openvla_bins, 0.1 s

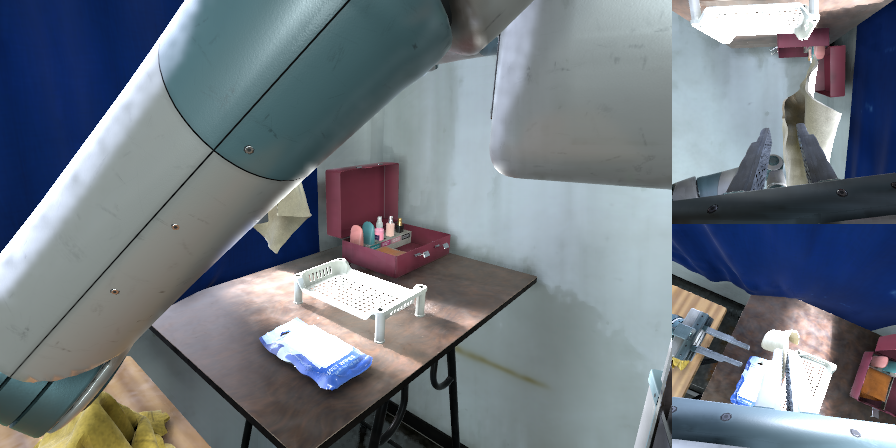R -112 -233 803, -30 86 42, 49 -23 84, 6. L -156 -16 766, 69 -19 70, -73 -9 68, 37. Base. Camera 461, 1 -96 -27

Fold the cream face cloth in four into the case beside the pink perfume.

128 128 128 128 128 128 15 134 126 134 128 128 128 73 128 128 128
